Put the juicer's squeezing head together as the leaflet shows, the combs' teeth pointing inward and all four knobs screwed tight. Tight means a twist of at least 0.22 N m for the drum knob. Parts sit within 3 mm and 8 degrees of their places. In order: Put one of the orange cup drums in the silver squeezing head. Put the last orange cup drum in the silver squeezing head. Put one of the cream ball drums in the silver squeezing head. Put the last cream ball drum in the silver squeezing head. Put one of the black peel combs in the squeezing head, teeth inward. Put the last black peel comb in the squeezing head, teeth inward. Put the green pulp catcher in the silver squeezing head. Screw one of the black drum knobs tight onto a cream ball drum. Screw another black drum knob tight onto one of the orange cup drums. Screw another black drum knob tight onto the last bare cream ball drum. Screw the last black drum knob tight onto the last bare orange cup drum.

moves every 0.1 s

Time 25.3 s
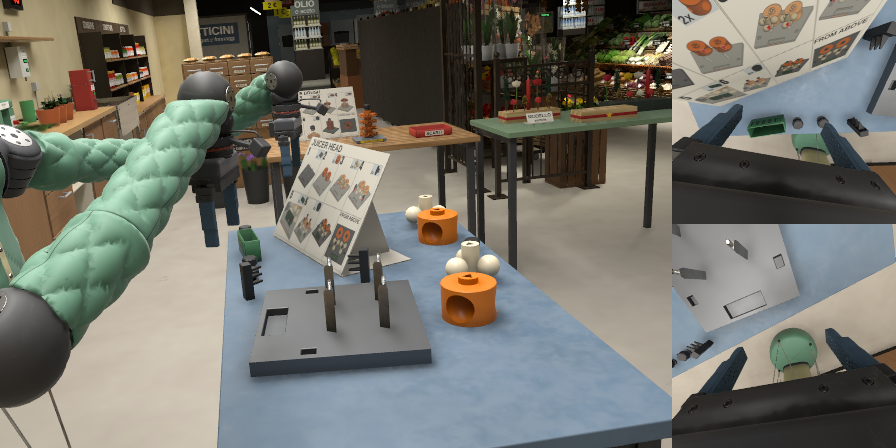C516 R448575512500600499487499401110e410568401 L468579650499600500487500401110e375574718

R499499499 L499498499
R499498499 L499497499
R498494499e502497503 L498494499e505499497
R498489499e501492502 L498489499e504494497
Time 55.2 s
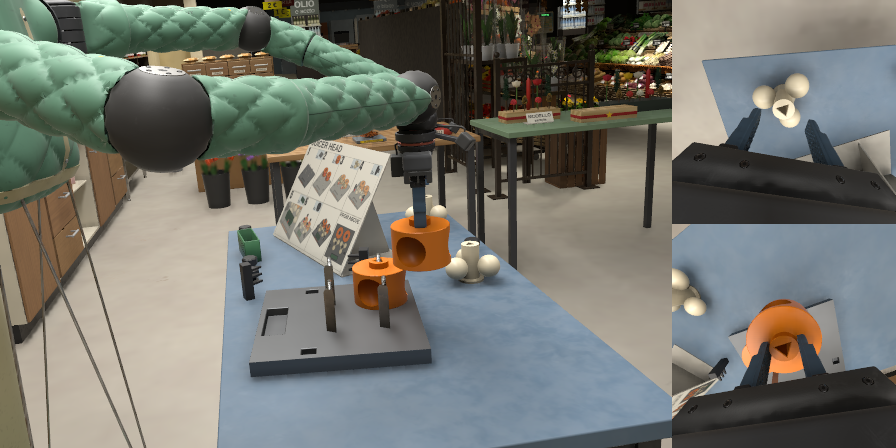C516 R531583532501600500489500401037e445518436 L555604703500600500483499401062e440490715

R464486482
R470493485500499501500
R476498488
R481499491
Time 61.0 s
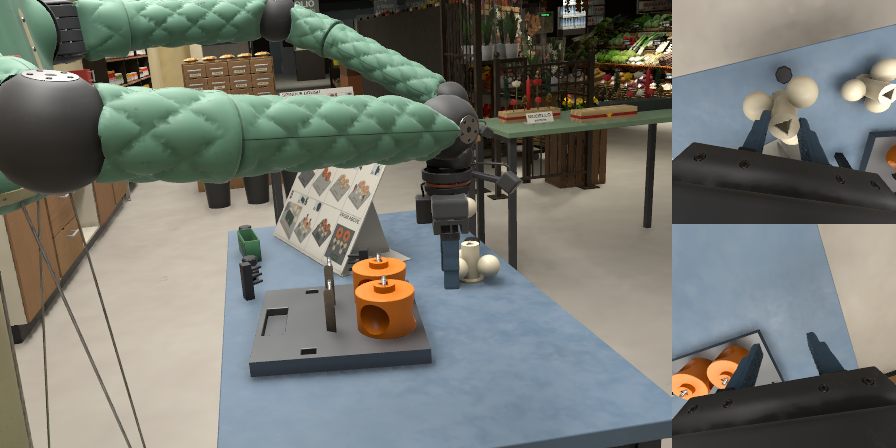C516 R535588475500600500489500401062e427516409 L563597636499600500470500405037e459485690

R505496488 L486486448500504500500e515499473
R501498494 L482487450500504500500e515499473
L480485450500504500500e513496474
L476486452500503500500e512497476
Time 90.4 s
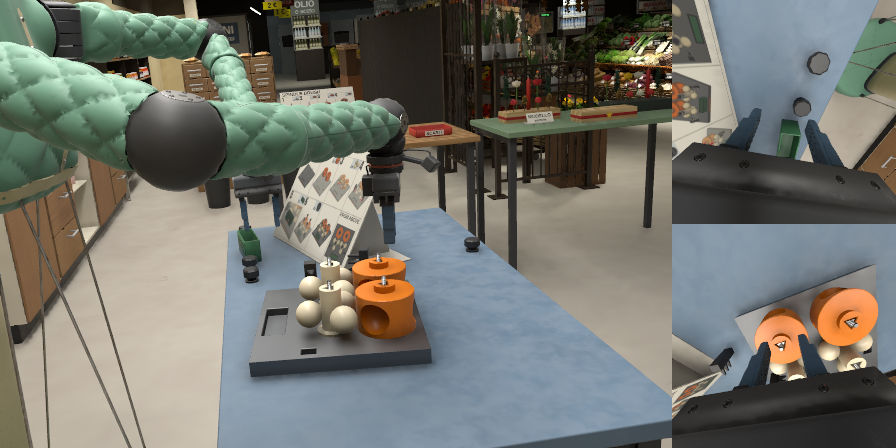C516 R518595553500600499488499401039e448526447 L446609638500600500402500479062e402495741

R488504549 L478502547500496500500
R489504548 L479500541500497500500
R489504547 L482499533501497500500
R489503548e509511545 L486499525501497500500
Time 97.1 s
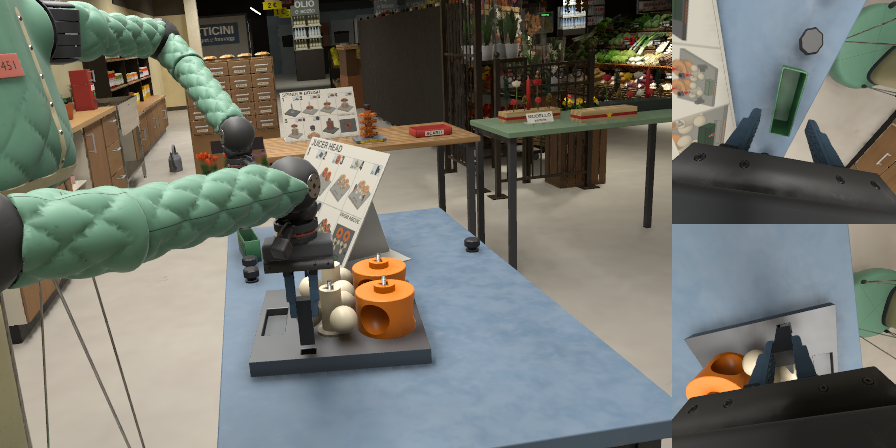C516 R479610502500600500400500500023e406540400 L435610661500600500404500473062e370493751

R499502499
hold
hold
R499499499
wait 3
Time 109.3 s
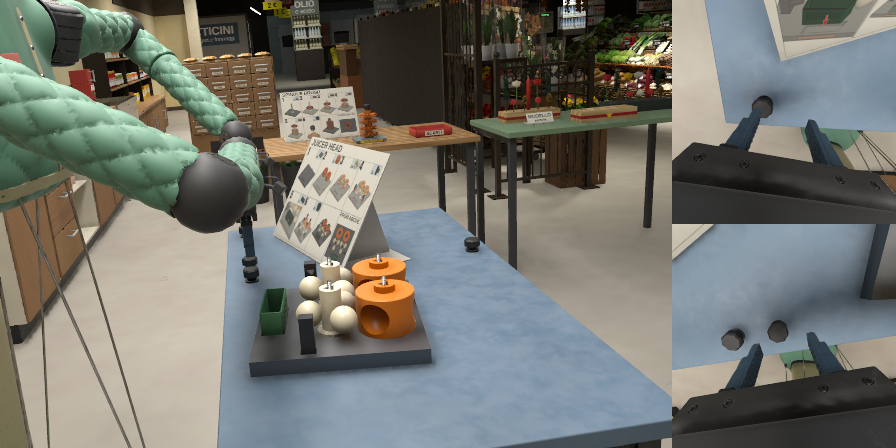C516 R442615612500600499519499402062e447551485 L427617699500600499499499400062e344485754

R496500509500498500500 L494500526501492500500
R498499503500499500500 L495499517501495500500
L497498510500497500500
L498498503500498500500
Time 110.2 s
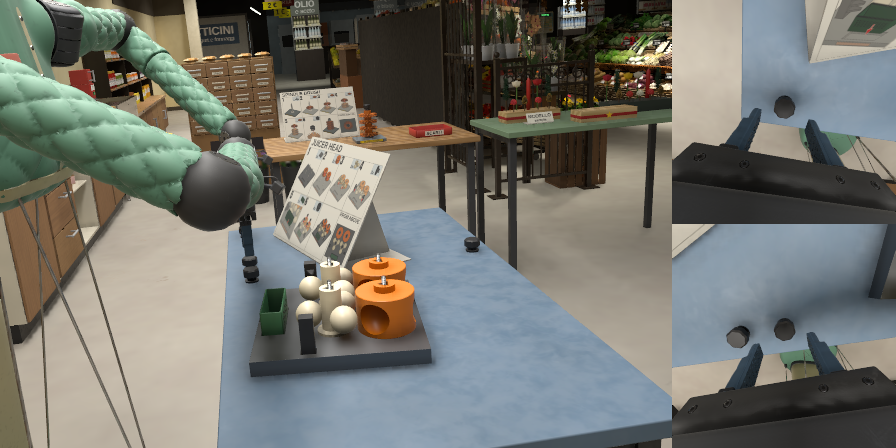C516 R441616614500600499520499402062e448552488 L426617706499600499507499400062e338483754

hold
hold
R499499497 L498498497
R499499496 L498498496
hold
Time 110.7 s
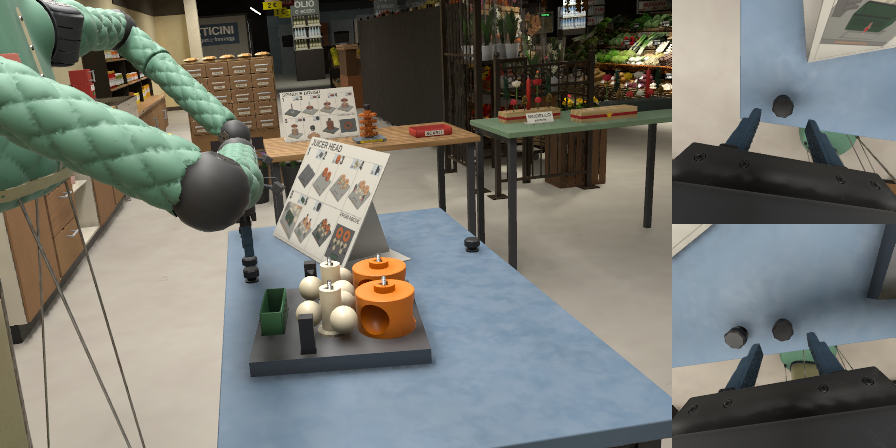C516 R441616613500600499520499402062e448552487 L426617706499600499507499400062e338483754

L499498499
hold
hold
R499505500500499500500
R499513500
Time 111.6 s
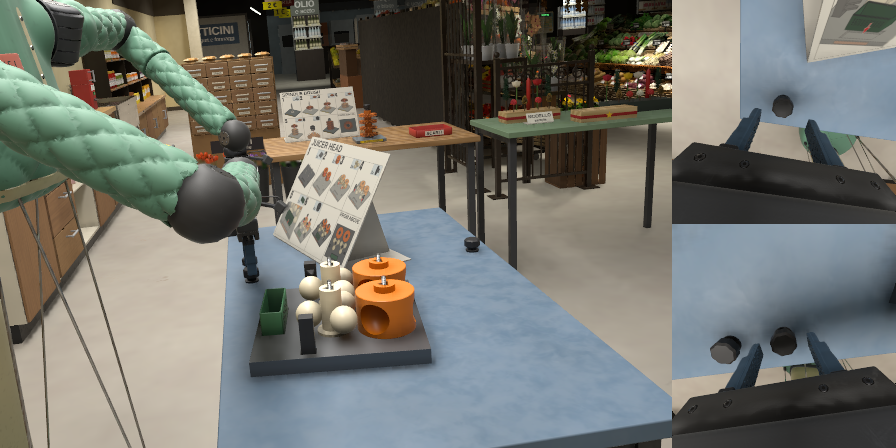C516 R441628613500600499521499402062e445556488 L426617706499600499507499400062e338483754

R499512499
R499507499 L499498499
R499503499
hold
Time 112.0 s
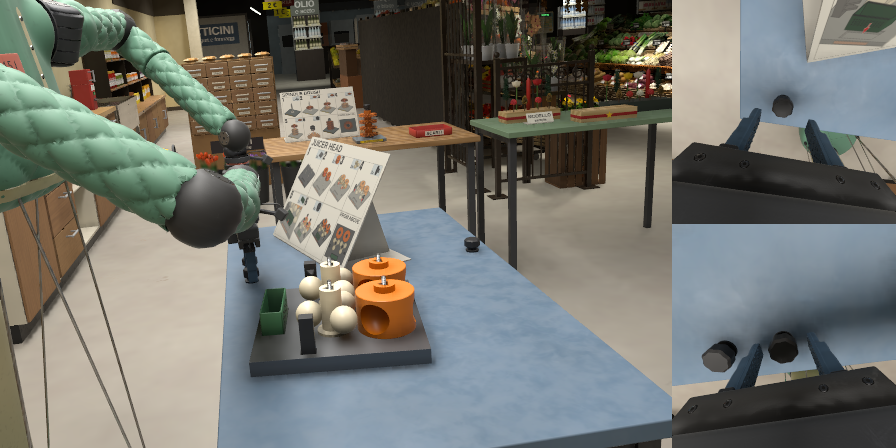C516 R441631613500600499521499402062e444558488 L426617706499600499507499400062e338483754

hold
hold
R499498499500499500460
R499498499500499500460
R499498499500500500460
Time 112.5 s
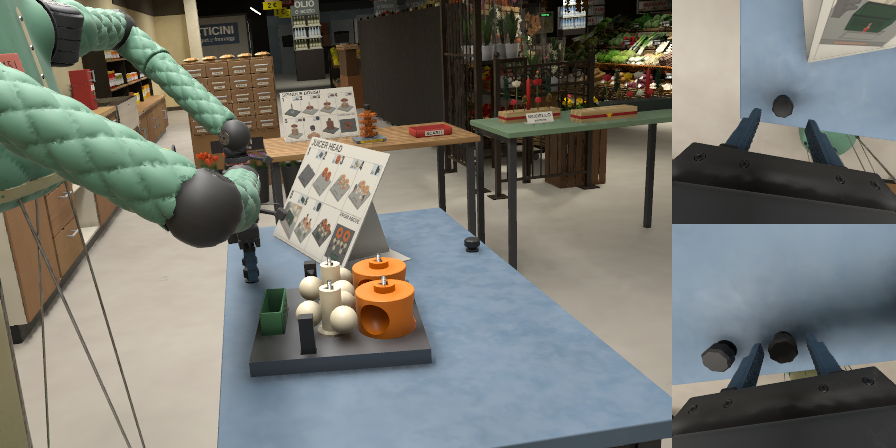C516 R441631613500600499522499402048e444558488 L426617706499600499507499400062e338483754

R499499499501500500460
R499499499501500500463
hold
R500493497
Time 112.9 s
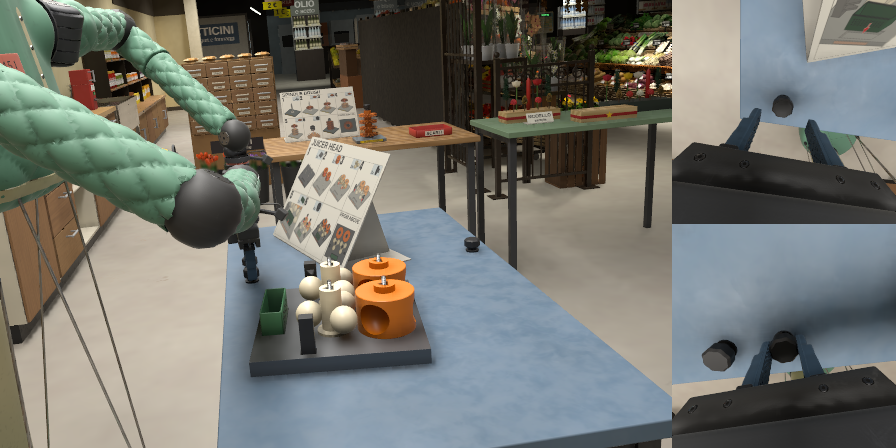C516 R441631613500600500522500402034e444558488 L426617706499600499507499400062e338483754

R503481494500499500500
R509473487500497500500
R517472476500494500500
R524471467500492500500e508478473
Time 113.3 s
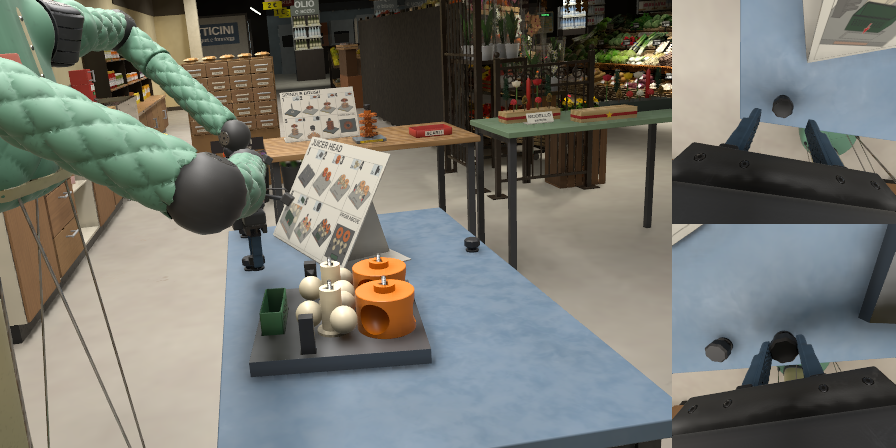C516 R447620606500600500528500404034e447551481 L426617706499600499507499400062e338483754

R525473464500491500500
R525475463500491500500
R526475464500491500500
R525476465500492500500
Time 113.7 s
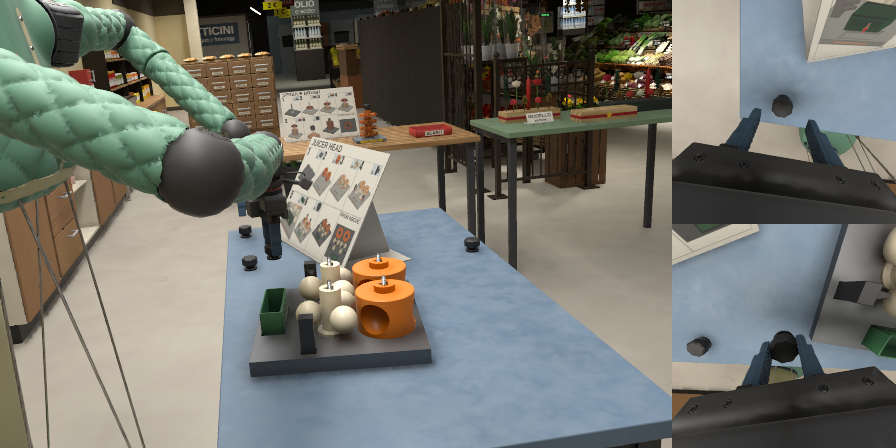C516 R458610592500600500540500408034e450540466 L426617705499600499507499400062e338483754

R526474464500491500500
R526476464499491500500
R527477462499491500500
R527480462500491500500
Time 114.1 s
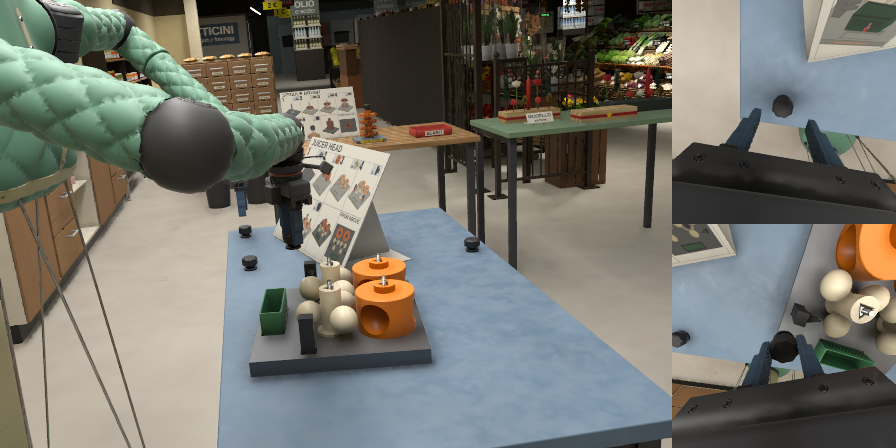C516 R472599574500600500554500416034e449529452 L426617706499600499507499400062e338483754

R528482461500491500500
R526486464500491500500
R524489467500492500500e494491482
R518494474500494500500
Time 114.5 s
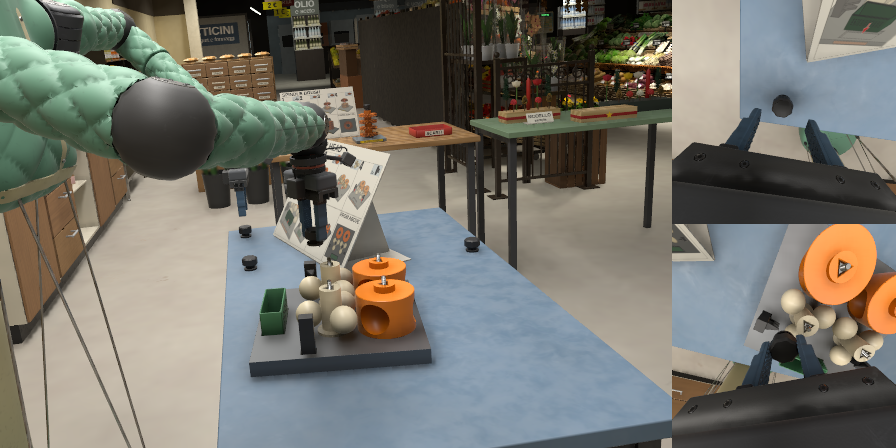C516 R484594560500600500564500423034e447522440 L426617705499600499507499400062e338483754

R515497479500495499500
R510499485500496499500
R506500488499497500500
R503499492500498500500
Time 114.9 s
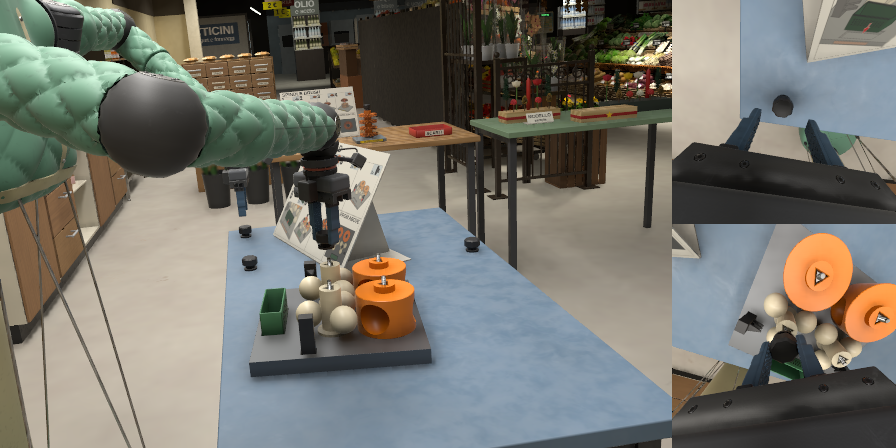C516 R488594554500600500568500427034e445520436 L426617706499600499507499400062e338483754

R502499495
R500500497
R499502499
R499503500
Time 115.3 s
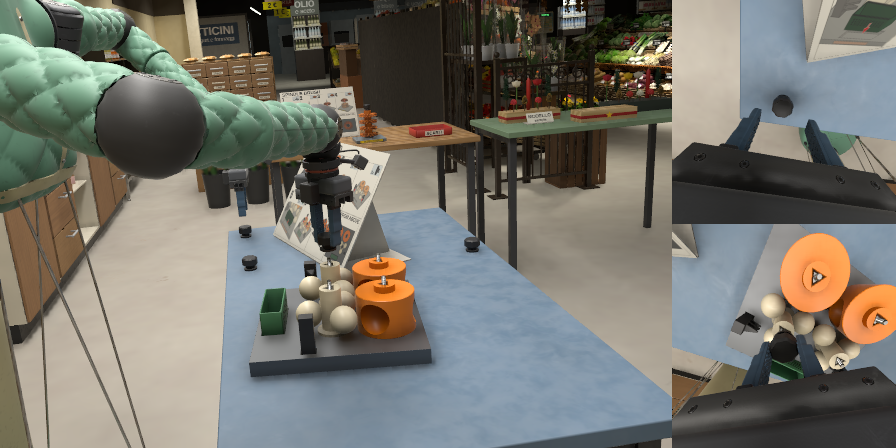C516 R489596553500600500568500427034e444520435 L426617705499600499507499400062e338483754

R499503500
R498502499
R499501499
hold
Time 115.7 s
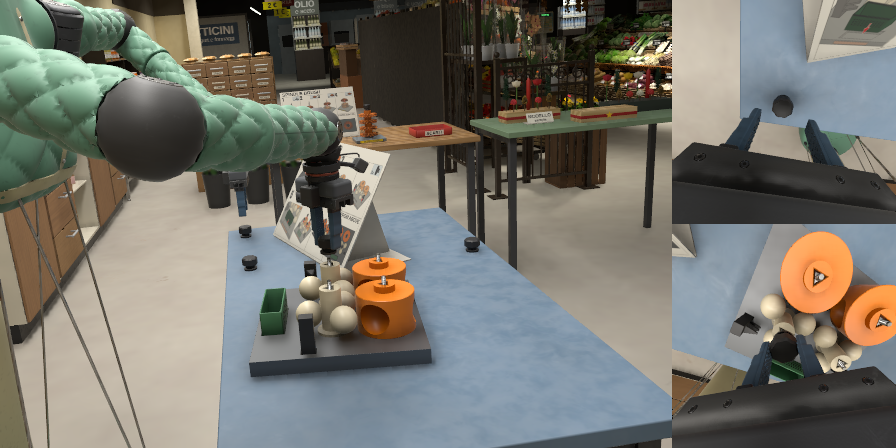C516 R489597553500600500568500427034e444521435 L426617706499600499507499400062e338483754

R498499499
hold
hold
hold
R499501500
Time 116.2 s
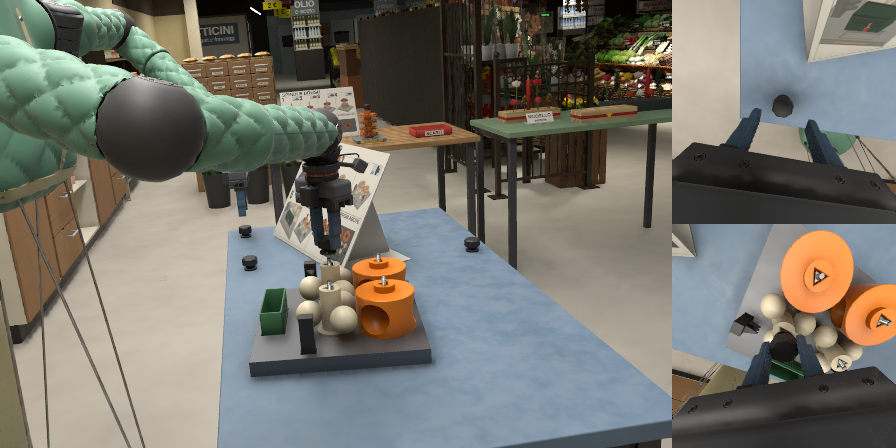C516 R489597553500600500568500427034e444521435 L426617706499600499507499400062e338483754

R499504501
R499504500
R499503499
R499502499
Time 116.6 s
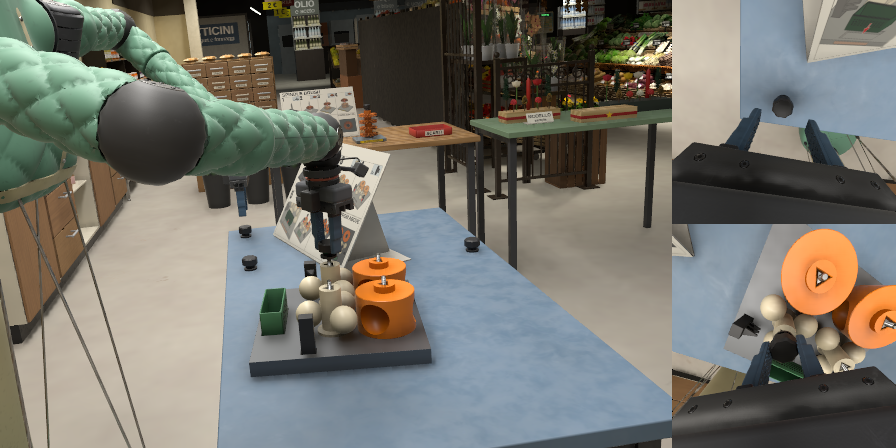C516 R489599553500600500568500427034e444522436 L426617706499600499507499400062e338483754

R498502499
R498503499
R499503499
R499503500
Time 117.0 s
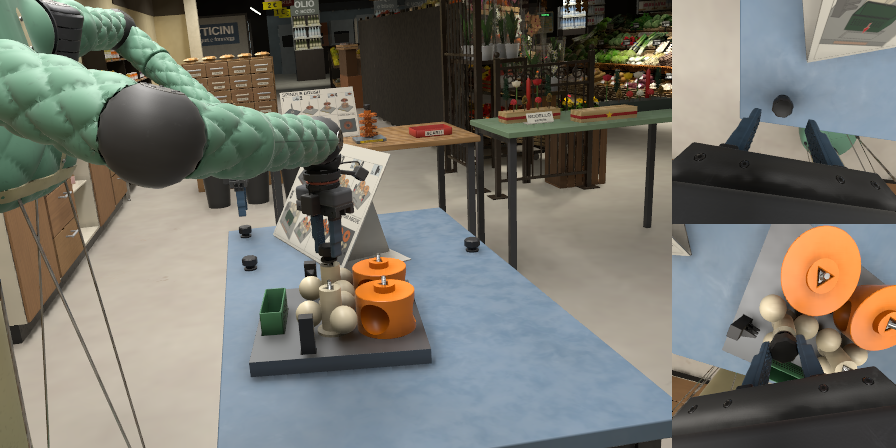C516 R489601553500600500568500427034e444523436 L426617706499600499507499400062e338483754

R499503500
R499502500
R499501500
hold
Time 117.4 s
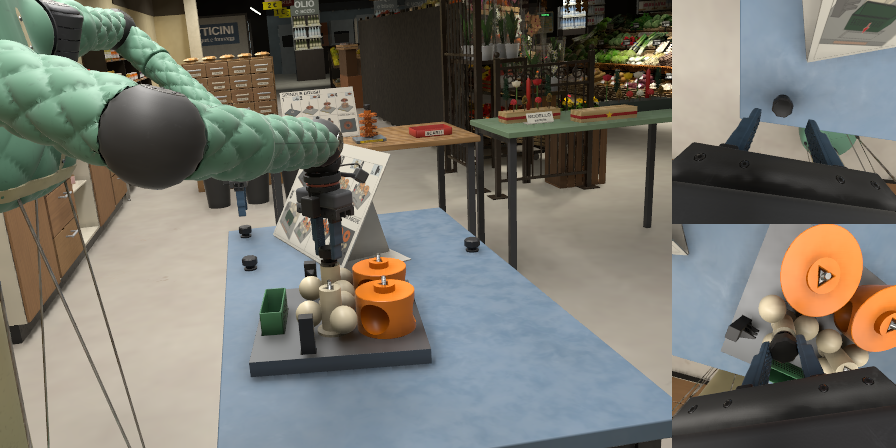C516 R489602553500600500568499427034e444524437 L426617705499600499507499400062e338483754

hold
Re505495506
Re509482507
Re512473509
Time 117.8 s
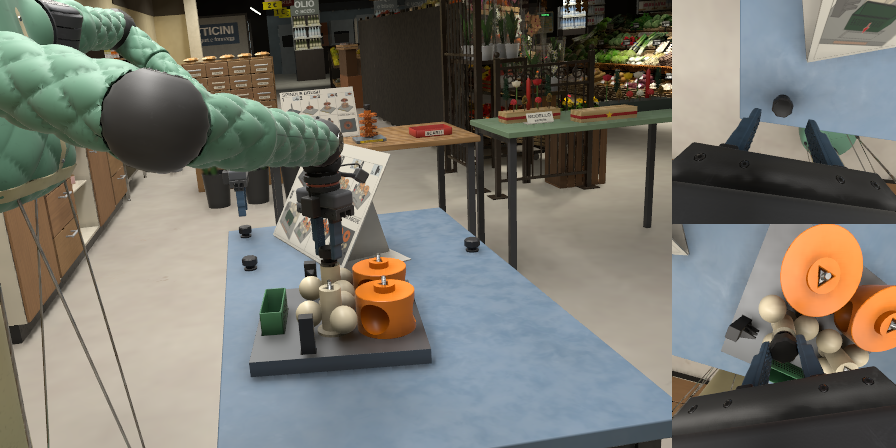C516 R489602553500600500568500427034e446519437 L426617705499600499507499400062e338483754

Re513469510
Re513469512
Re512470513
Re512469515
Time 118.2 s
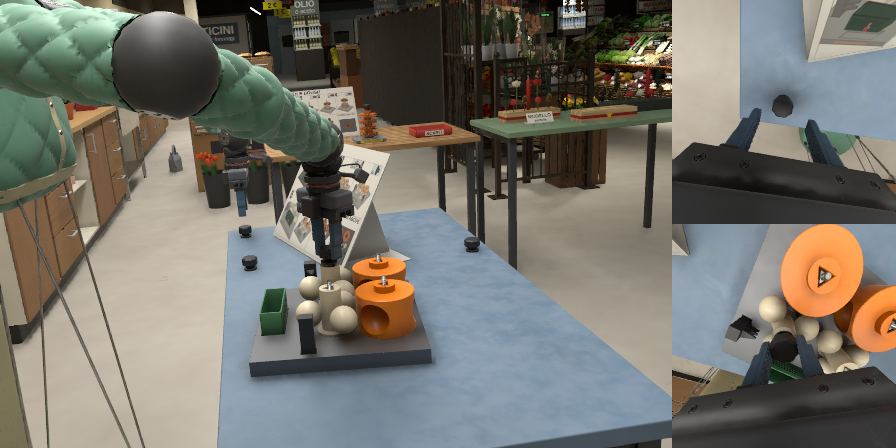C516 R489602553500600500568500427034e450505440 L426617706499600499507499400062e338484754

Re512467517
Re511469518
Re510471519
R499501500e510470522 Le504505500
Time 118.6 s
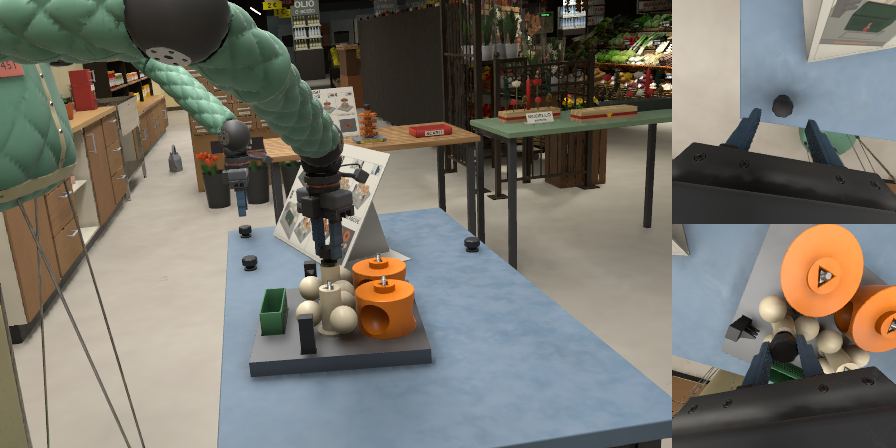C516 R489602553500600500568500427034e454490445 L426617706499600499507499400062e338483754

Re508478518
hold
hold
hold
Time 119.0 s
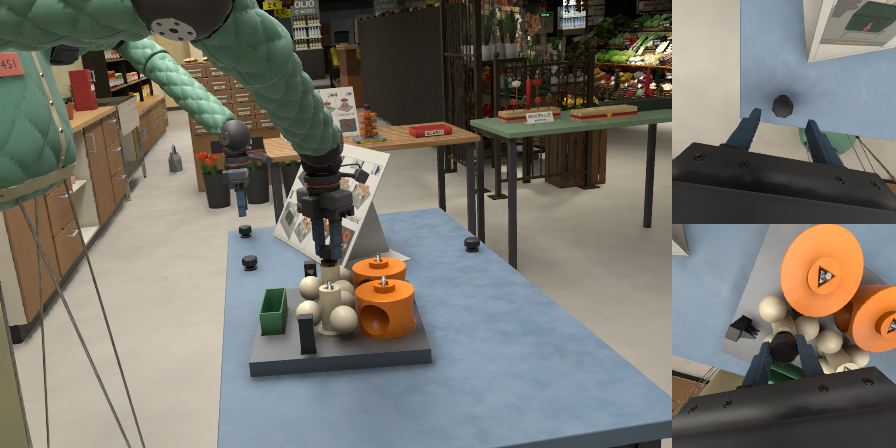C516 R489602553500600500568500427034e455484448 L426617706499600499507499400062e338484754

hold
hold
R499501500500522500500
R499501500500545500500
R499501500500554500500e501507503
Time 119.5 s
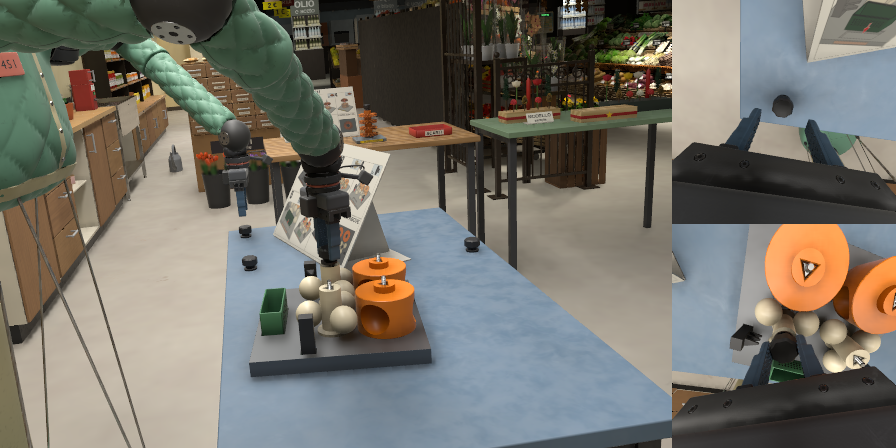C516 R489602553500600500542500409034e455485448 L426617706499600499507499400062e338484754

R498501500500554500500
R498501500500554500500
R498501500500554500500e502508505
R498501500500554500500
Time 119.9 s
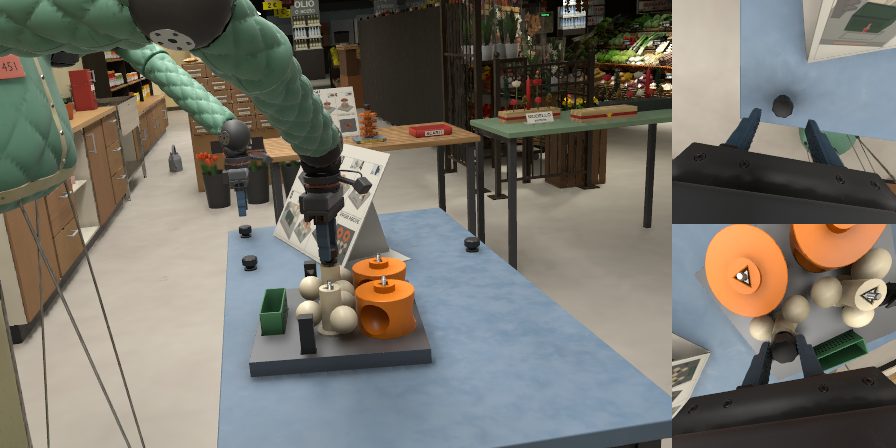C516 R489602553500600500472500404034e455486447 L426617706499600499507499400062e337484754

R498501500500555500500
R499501500500555500500e502510505
R499501500500554500500
R499501500500553500500
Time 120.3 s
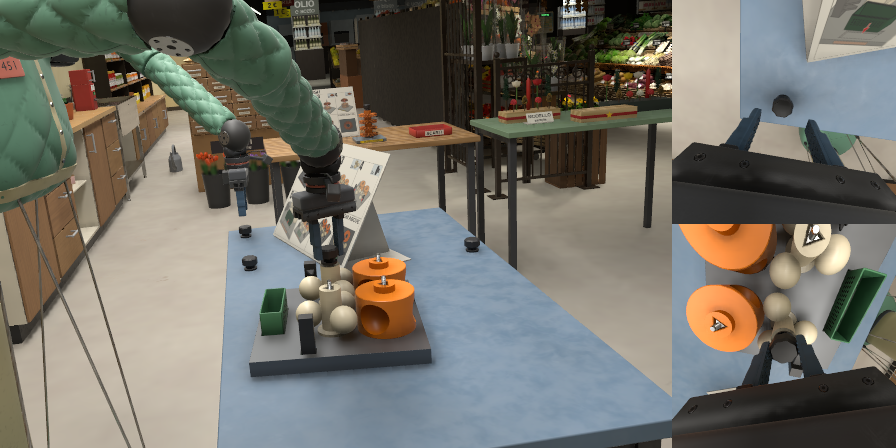C516 R489602553500600500407500464034e454488446 L426617705499600499507499400062e337484754

R499501500500555500500e501511503
R499501500501554500500
R500501500501555500500e501510503
R500501500500554500500
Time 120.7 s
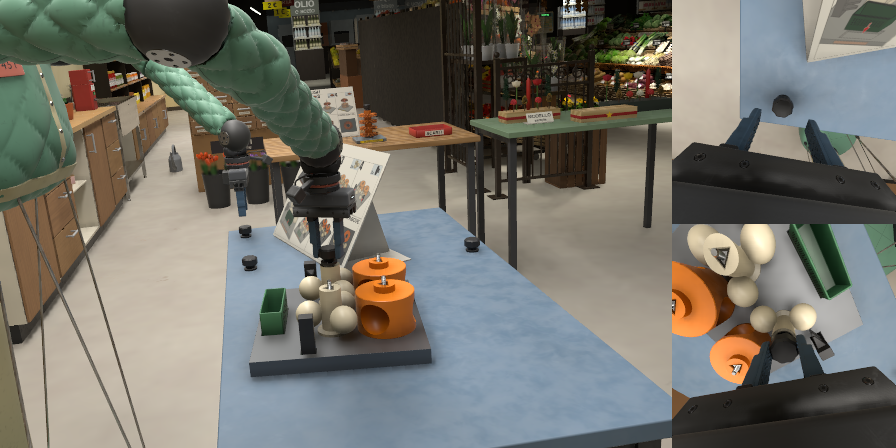C516 R489602552500600500406500535034e454491445 L426617706499600499507499400062e338484754

R500501500501553500500
R500500500501554500500e500510501
R500500500500554500500
R500500500500555500500
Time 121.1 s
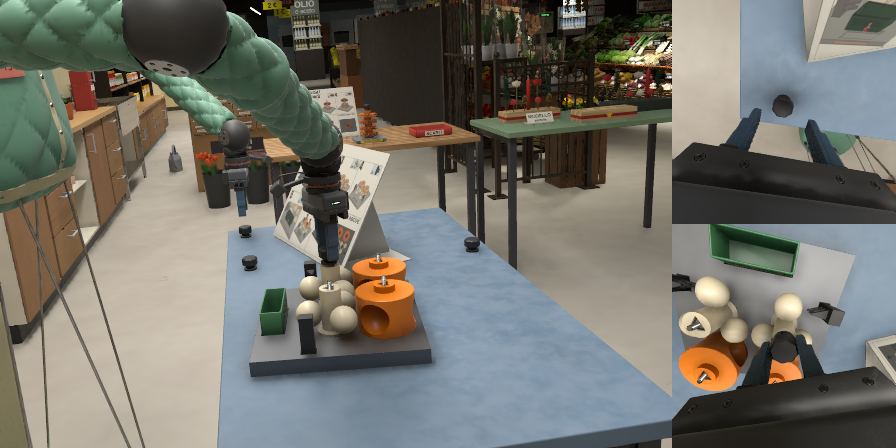C516 R488602553499600500459500591034e453494444 L426617706499600499507499400062e337484754

R500501500500555500500e500510501
R500501500500555500500
R500501499500554500500
R500501499500553500500e499512500
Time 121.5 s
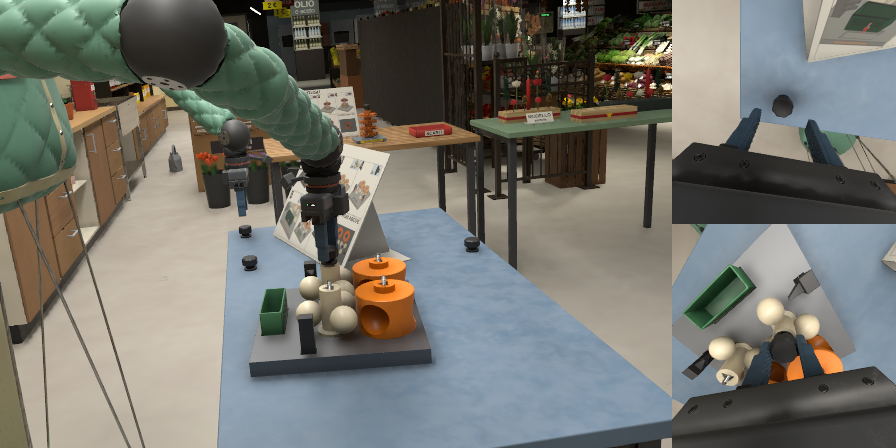C516 R488602553500600500539500592034e452498442 L426617706499600499507499400062e337484754

R500501499500554500500
R499501499500555500500e500512503
R499501499500550500500
R499501499500532500500
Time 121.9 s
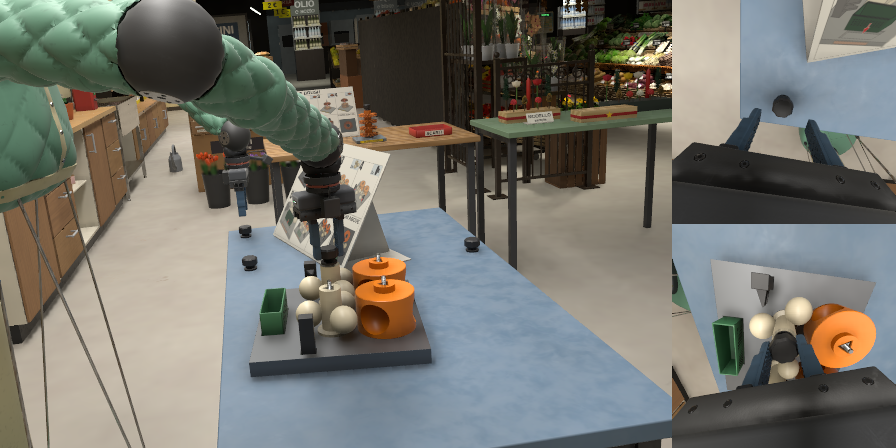C516 R488602553500600500596500526034e451501441 L426617706499600499507499400062e337484754

R499501499500511500500
hold
hold
R499501499500500500515
R499501499500500500512
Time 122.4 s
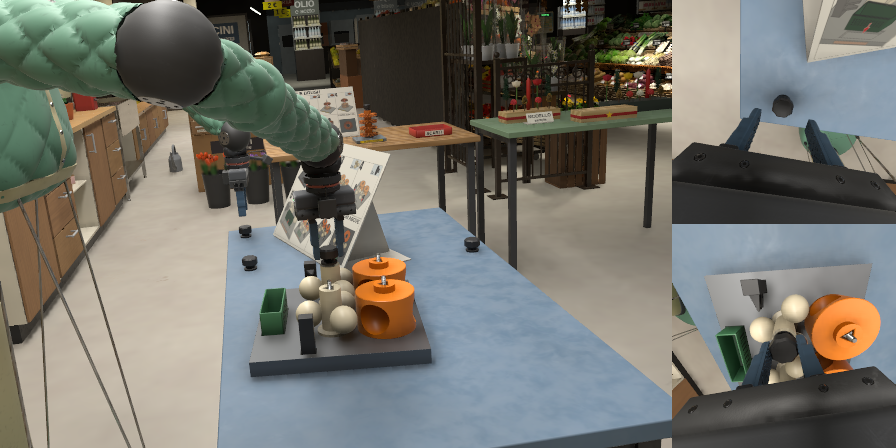C516 R488602553500600500599500517034e451502441 L426617706499600499507499400062e337484754

hold
hold
R498498499500488500500
R498498499500468499500e504495507
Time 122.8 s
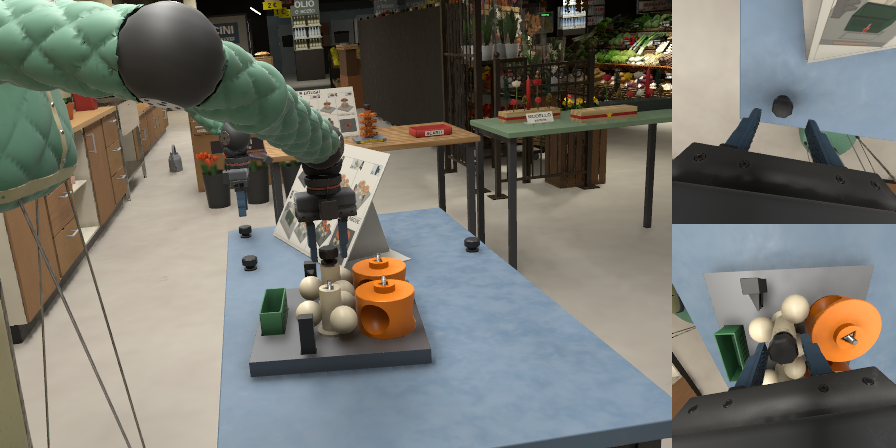C516 R488603553500600500597500524046e451502441 L426617706499600499507499400062e337484754

R498498499500453499500
R499498500500449500500
R500498499500449500500e505493509
R500499499500449500500
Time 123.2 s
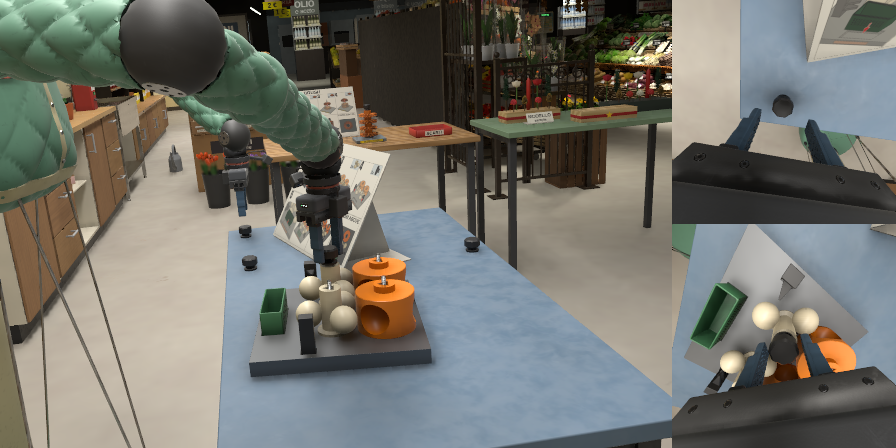C516 R488603553500600500563500578046e452498442 L426617706499600499507499400062e337484754

R499499500500449500500
R499498499500449500500e504495508
R499498499500448500500
R499498499500448500500e504495508
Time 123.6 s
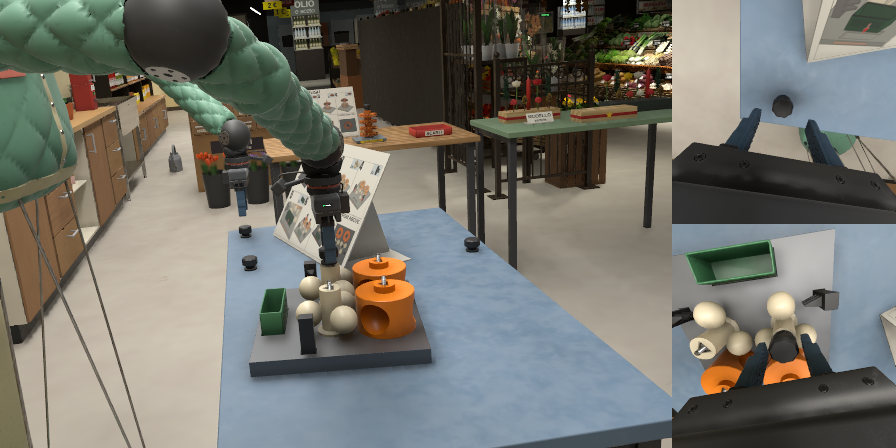C516 R489603553500600500480500598046e453494444 L426617706499600499507499400062e337484754

R498499499501449500500
R498498499501450500500e503495506
R498498499500449500500
R499498500500449500500
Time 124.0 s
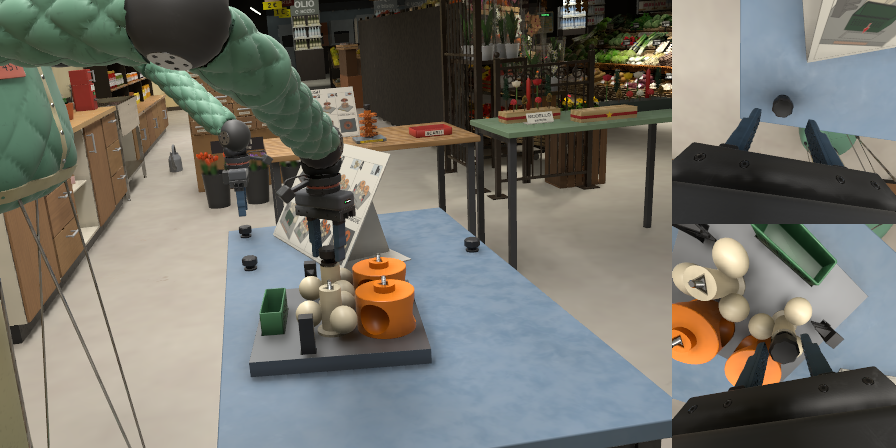C516 R489603553499600500417499556046e454491445 L426617706499600499507499400062e337484754

R499499500500448500500e504498509
R499499499500449500500
R499499499500448500500
R499499499501448500500e503497507
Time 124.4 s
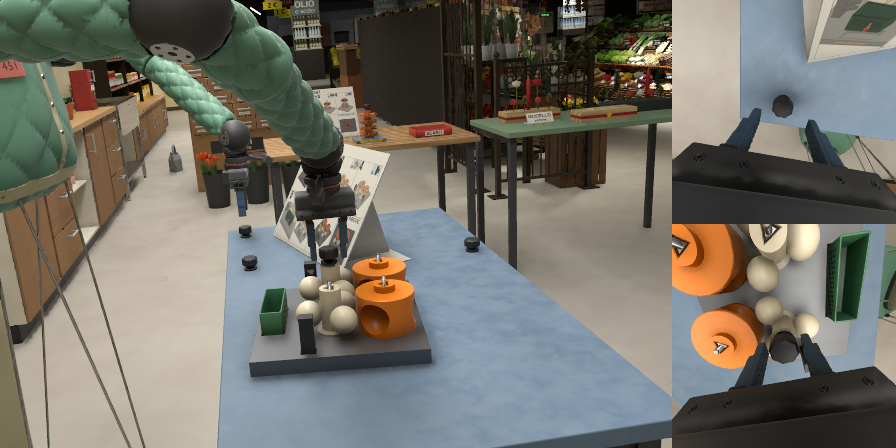C516 R489603553499600499402499479046e454489446 L426617706499600499507499400062e337484754

R499498499501450500500
R499498499500448499500
R498499499500449500500
R499498499500449500500e503499506
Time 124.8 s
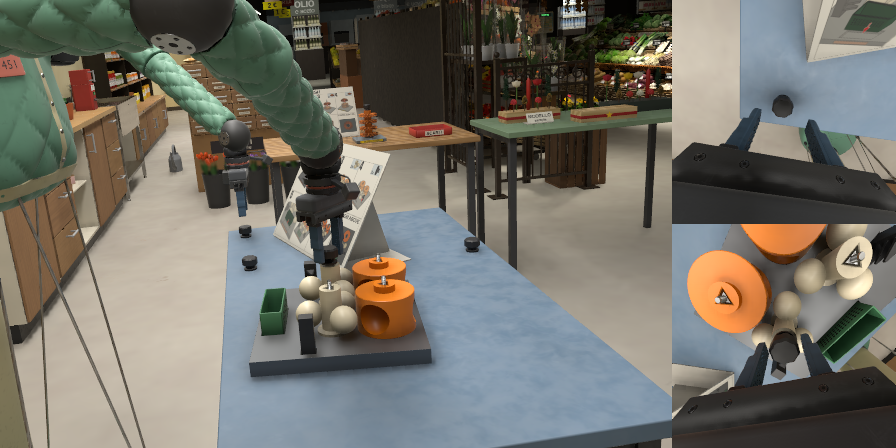C516 R489603553500600500444500417046e455487447 L426617706499600499507499400062e338484754

R499499499500448500500
R498499499500448500500e503498507
R498498499500461500500
R499498500500482500500
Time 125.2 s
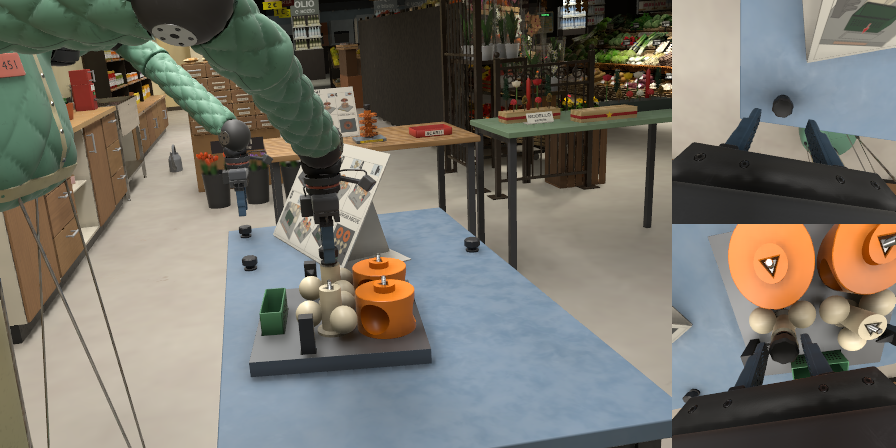C516 R489603553500600500513500401046e455485448 L426617706499600499507499400062e337484754

hold
hold
hold
R499498499500500499485
hold
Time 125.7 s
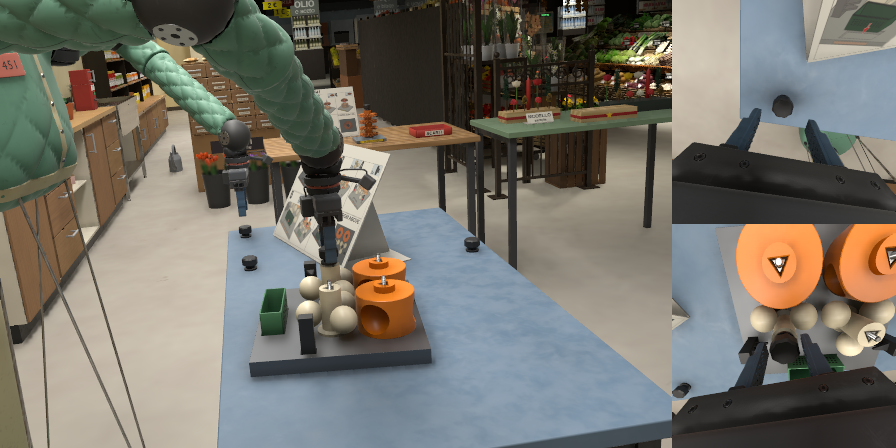C516 R489603553500600500517500401046e455485448 L426617706499600499507499400062e337484754

R498499499500500500500
hold
R498499500500500500495
hold
R498499500500512500500
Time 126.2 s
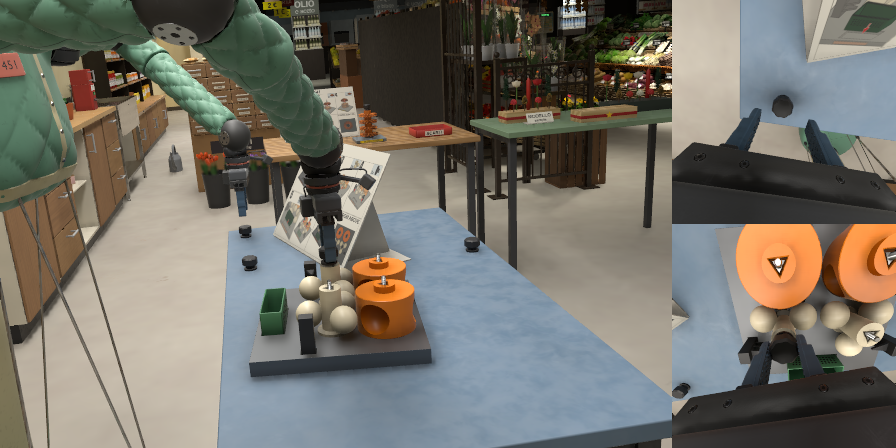C516 R489603553500600499517499401035e455485448 L426617705499600499507499400062e337484754

R498499500500533500500
R499499500500546500500e502508503
R499499500501551500500
R499499500501552500500e501506502
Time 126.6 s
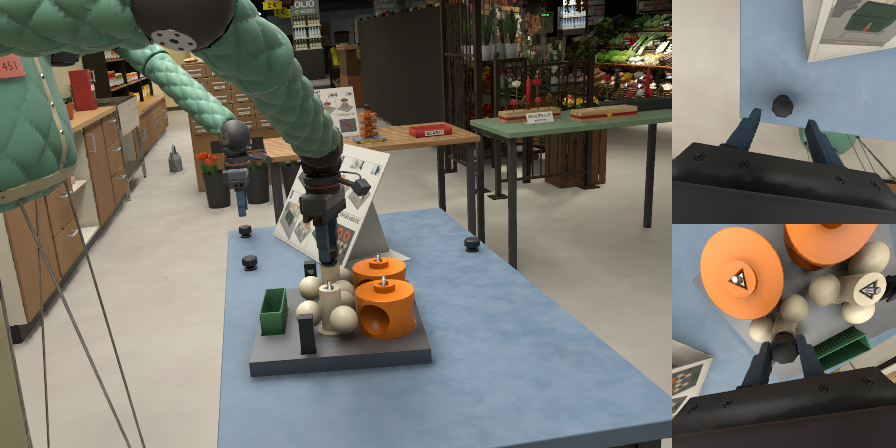C516 R489603553500600499457499410035e455487447 L426617706499600499507499400062e337484754

R499499500500552500500
R499499500500553500500
R499499500501551500500
R499499500501551500500e501510503
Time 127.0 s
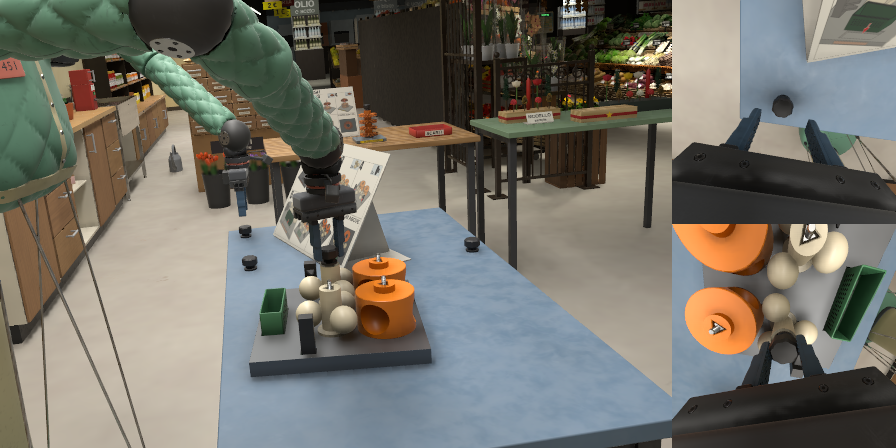C516 R489603553499600499406499466035e454489446 L426617706499600499507499400062e337484754

R499500500500553500500
R499499500500552500500
R500499500501551499500e501509503
R500499500501551499500
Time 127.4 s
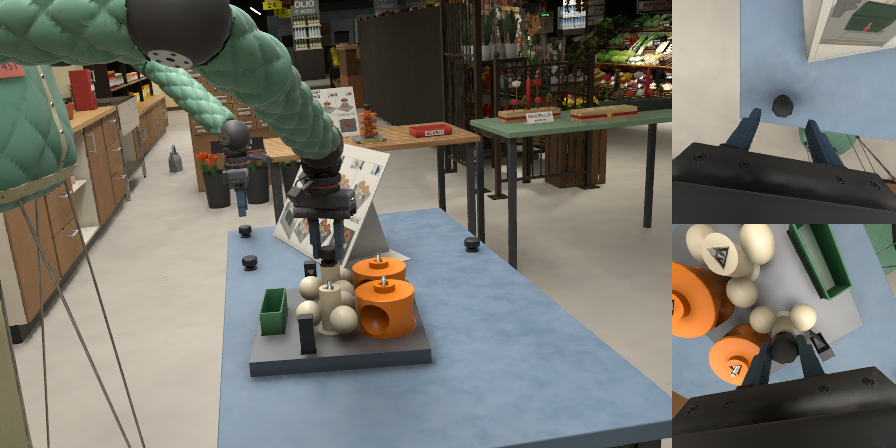C516 R489603552499600500410499544035e454491445 L426617706499600499507499400062e337484754

R500499500500551500500
R500499500500552500500e501508503
R500499500500553499500
R501499500500553499500
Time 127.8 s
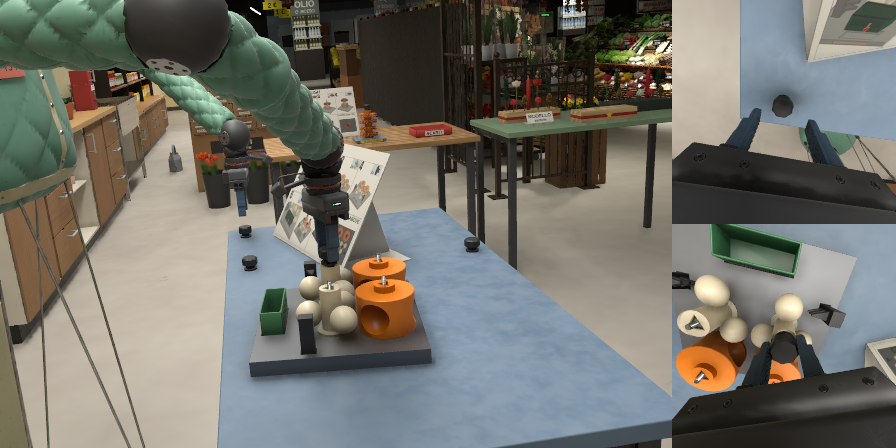C516 R488603553499600500467500594035e453493444 L426617706499600499507499400062e337484754

R501500500500552499500
R501500499500552499500e500511502
R501500499500552499500
R500500499500553499500e500511502
